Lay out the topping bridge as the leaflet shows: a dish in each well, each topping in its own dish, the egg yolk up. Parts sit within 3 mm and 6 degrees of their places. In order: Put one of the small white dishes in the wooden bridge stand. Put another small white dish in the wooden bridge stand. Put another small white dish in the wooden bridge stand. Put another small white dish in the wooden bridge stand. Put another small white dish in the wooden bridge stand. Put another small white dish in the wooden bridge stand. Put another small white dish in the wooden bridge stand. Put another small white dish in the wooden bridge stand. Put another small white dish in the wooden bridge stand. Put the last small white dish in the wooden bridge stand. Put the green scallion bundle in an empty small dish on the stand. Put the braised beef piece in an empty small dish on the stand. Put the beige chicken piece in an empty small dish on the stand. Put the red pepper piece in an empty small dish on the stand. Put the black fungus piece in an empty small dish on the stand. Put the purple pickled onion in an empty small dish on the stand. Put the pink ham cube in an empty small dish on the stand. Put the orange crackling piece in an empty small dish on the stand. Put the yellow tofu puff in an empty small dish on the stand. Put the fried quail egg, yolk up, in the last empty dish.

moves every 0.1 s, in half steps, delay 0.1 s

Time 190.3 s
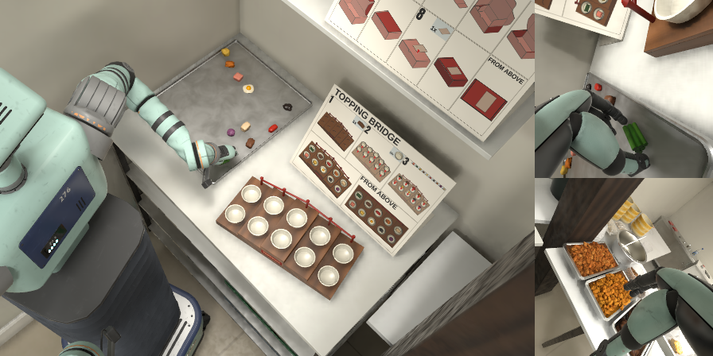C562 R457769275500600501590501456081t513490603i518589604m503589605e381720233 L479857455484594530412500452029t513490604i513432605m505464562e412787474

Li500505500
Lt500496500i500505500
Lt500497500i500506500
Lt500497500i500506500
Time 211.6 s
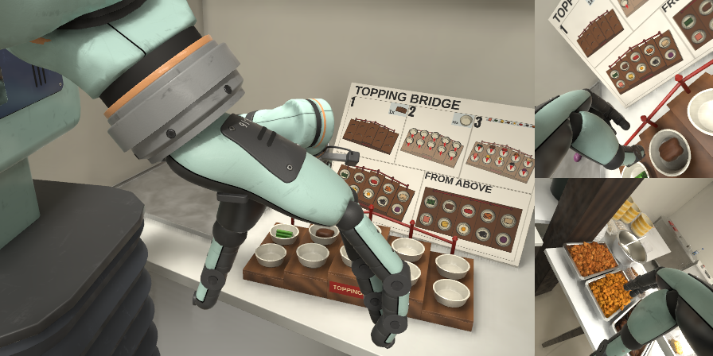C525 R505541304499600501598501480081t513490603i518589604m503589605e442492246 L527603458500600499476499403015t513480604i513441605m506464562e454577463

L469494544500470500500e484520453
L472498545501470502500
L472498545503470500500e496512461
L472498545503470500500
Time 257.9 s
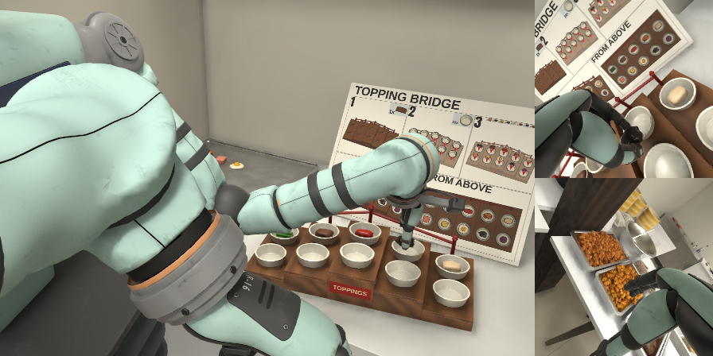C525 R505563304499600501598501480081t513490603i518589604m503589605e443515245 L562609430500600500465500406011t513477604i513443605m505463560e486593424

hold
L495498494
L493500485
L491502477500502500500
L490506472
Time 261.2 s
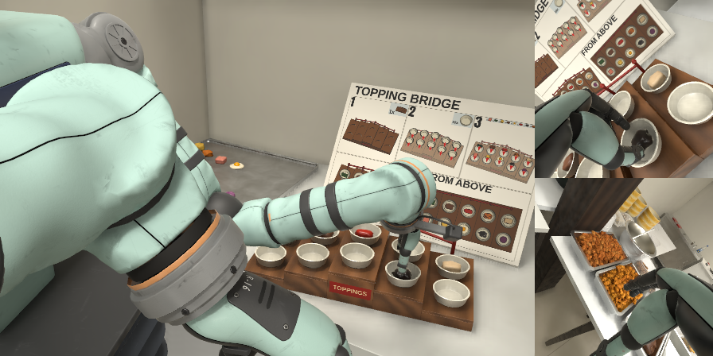C525 R505564304499600501598501480081t513490603i518589604m503589605e443515245 L559614421500600500463500407014t512479604i513441605m505463560e483595421

L475458542
L464464557500496500500m500500501
L455472567500492500500
L450480571500492500500e473518523
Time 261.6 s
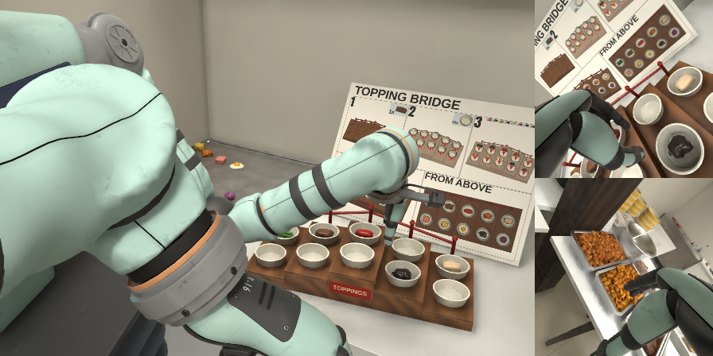C525 R505564304499600501598501480081t513490603i518589604m503589605e443515245 L553606430500600499465499406015t512480604i513441605m505464562e481596421

L447484571503492500500
L446486572501492502500
L444488571501492502500
L443490569501492502500
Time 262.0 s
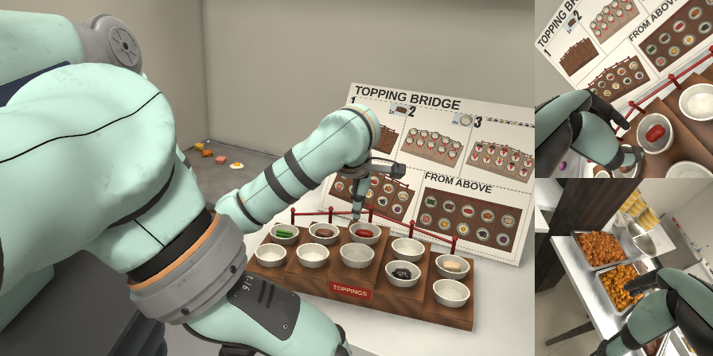C525 R505563304499600501598501480081t513490603i518589604m503589605e443515245 L542603446501600499471499404015t512480604i513441605m505464562e474600425

L442494568501492502500e469514526
L441496566501490502500
L439498564501490502500
L439498564501490502500
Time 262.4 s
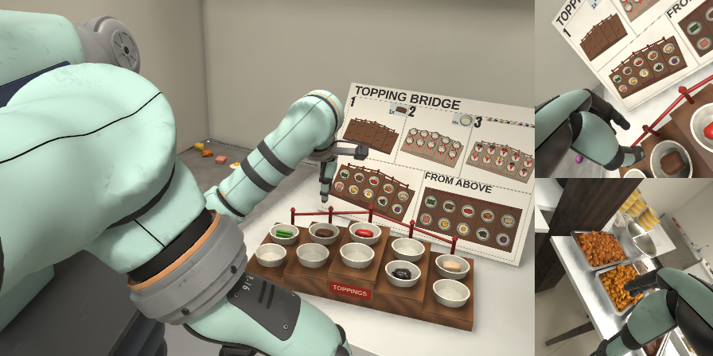C525 R505563304499600501598501480081t513490603i518589604m503589605e443515245 L529602460501600499477500403015t512480604i513441605m505464562e467604430

L439498564500490500500e465510530
L438498563500490500500
L436498564501490502500
L436498564501490502500
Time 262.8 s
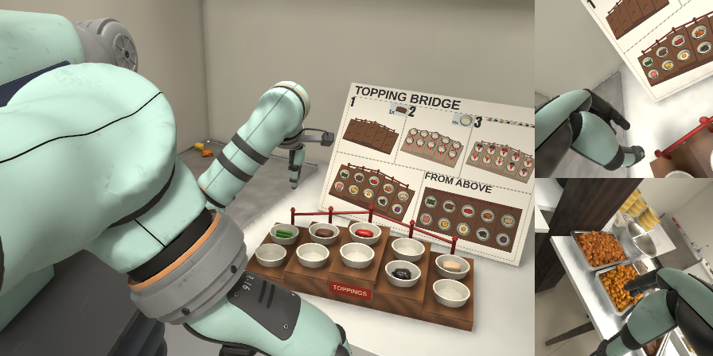C525 R505563304499600501598501480081t513490603i518589604m503589605e443515245 L515602475501600499484499401015t512480604i513441605m505464562e458606436

L435498563501488502500e463506531
L437498561500488500500
L438498563500488500500
L439504564501490502500
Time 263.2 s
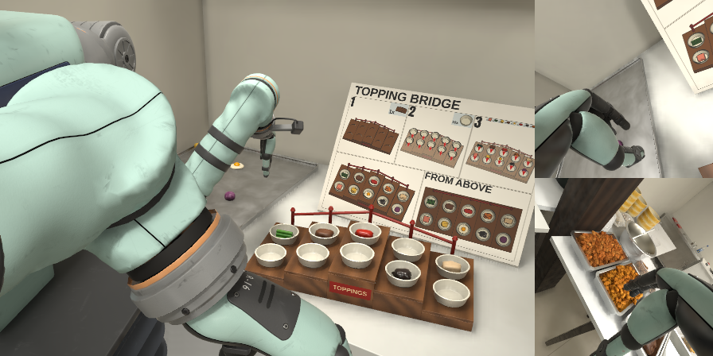C525 R505563304499600501598501480081t513490603i518589604m503589605e443515245 L501602489501600499493499400015t512480604i513441605m505464562e450608442

L439510564501490502500e444496542
L441516563500490500500
L442522562500490500500
L448530557502490499500
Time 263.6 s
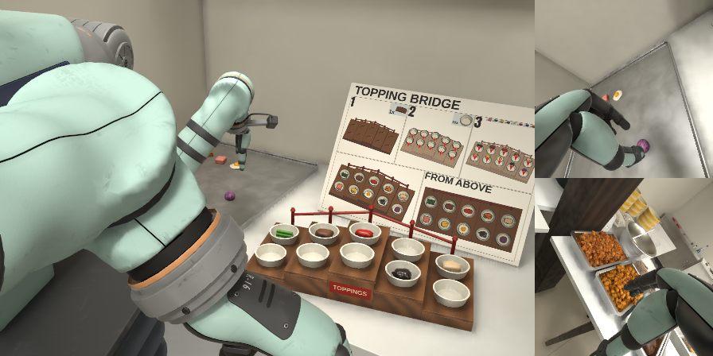C525 R505563304499600501598501480081t513490603i518589604m503589605e443515245 L488605503500600499501499400015t512480604i513441605m505464562e439607450

L459538548502492499500e423482533
L474544528
L489544509
L497538500
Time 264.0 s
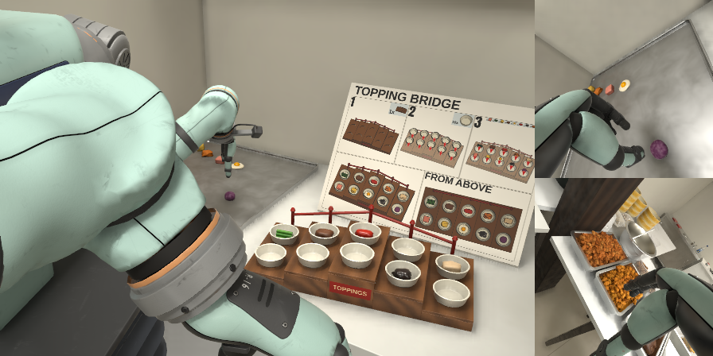C525 R505563304499600501598501480081t513490603i518589604m503589605e443515245 L481615511500600500505500400015t512480604i513441605m505464562e424603457

L499532498
L500522500
L500514500500500500500
hold
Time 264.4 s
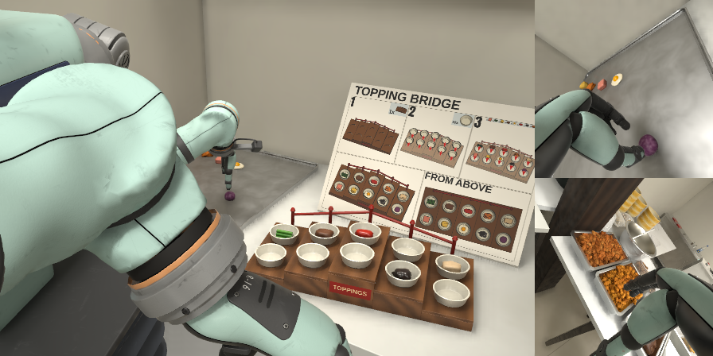C525 R505564304499600501598501480081t513490603i518589604m503589605e443515245 L481622511500600500505500400015t512480604i513441605m505464562e419602456

L497500500
hold
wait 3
L500498500
L502498499
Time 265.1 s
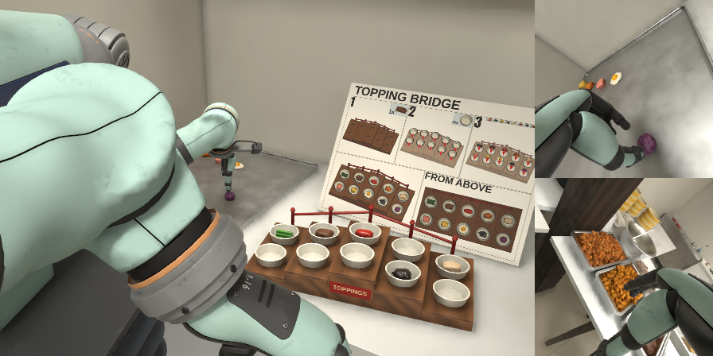C525 R505563304499600501598501480081t513490603i518589604m503589605e443515245 L481623511500600500505500400015t512480604i513441605m505464562e418602456

hold
hold
hold
L499504498t501504500i500496500e494496505
L499514498
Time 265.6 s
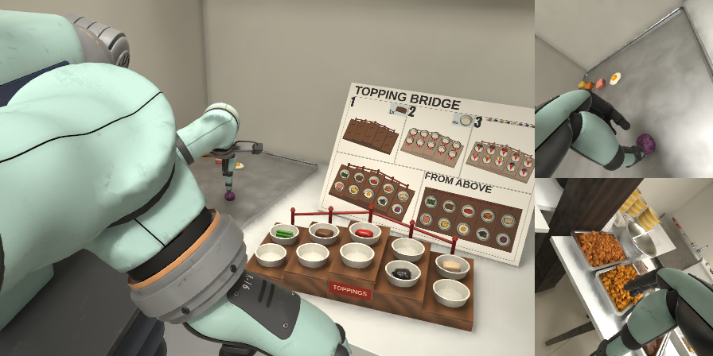C525 R505563304499600501598501480081t513490603i518589604m503589605e443515245 L481623511500600500505500400015t512480604i513441605m505464562e419602456

L499518498t500503500i500497500
L499518498
L499516498t500501500
L500512500
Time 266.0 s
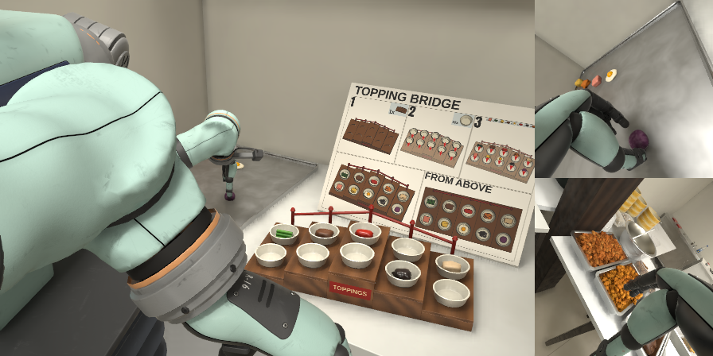C525 R505563304499600501598501480081t513490603i518589604m503589605e443515245 L481627511500600500505500400020t513483604i513437605m505464562e417602456

L500506500
L500502500
hold
hold
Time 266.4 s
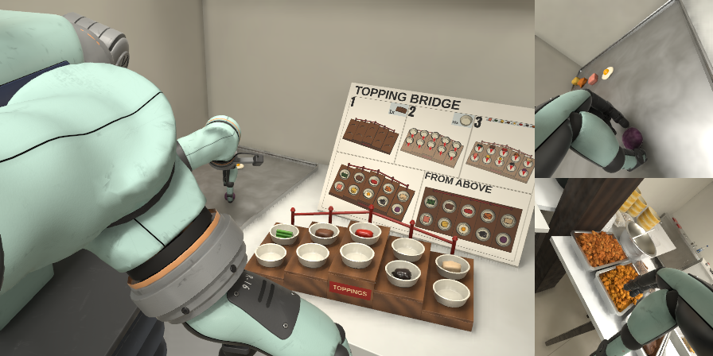C525 R505563304499600501598501480081t513490603i518589604m503589605e443515245 L482629511500600500505500400021t513484604i513437605m505464562e416602456

L498498501t500498500i500503500
Lt500495500i500505500
Li500505500
Lt500496500i500505500
Lt500497500i500505500
L499498498t500497500i500506500
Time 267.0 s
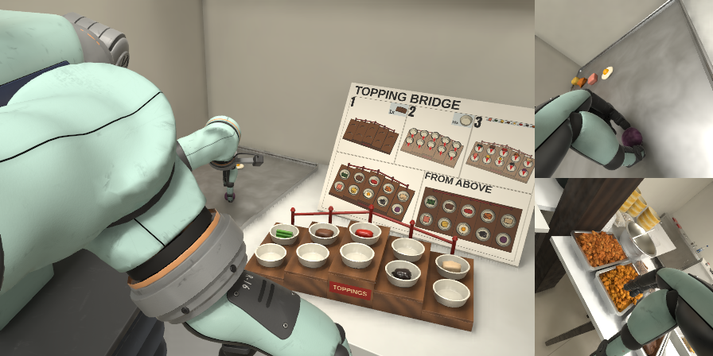C525 R505563304499600501598501480081t513490603i518589604m503589605e443515245 L482629511500600500505500400014t513479604i513442606m505464562e416602456

Lt499500500i500502499
Lt500498500i500503499m500500499
Li500502499m500500498
Lt500496499i500503499
